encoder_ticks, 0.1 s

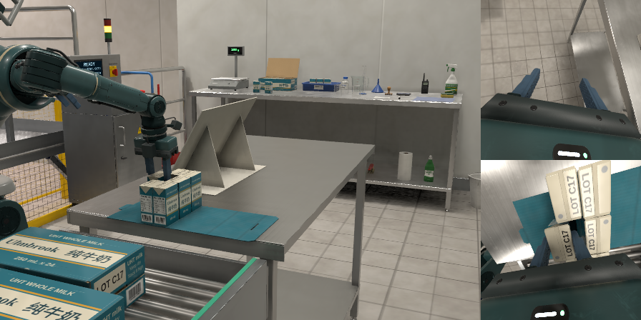R joints 76 123 -96 117 -89 63 -16, 210 -542 99, 13 3 -99, 17 -99 0, 40. L joints 61 48 -53 127 48 -91 -126, 488 169 230, 63 -11 -77, -17 -99 0, 78. Torso joints 496. Base. Camera -802 -1490 471, 81 54 -23, 56 -83 0
2915,3445,951,3385,1033,2768,1865,40,2741,2591,1448,3490,2599,1011,613,78,496,0,0,2048

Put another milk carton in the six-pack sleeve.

2929,3437,929,3372,1024,2761,1860,35,2733,2593,1444,3491,2592,1018,614,78,502,0,0,2048
